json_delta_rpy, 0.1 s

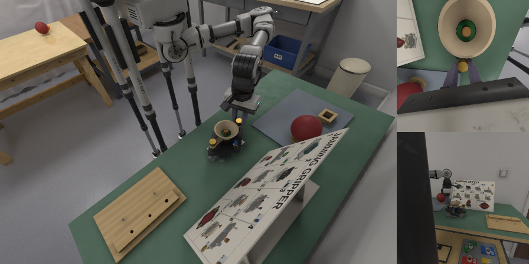R 610 -15 99, 0 0 -100, -96 -29 0, 23. Base. Camera 887 -409 618, -52 38 -77, 67 74 -9

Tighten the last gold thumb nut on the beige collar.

{"arm": {"rotation": {"roll": 0.1, "pitch": 0.1, "yaw": -12.1}, "grip": 0.13}}
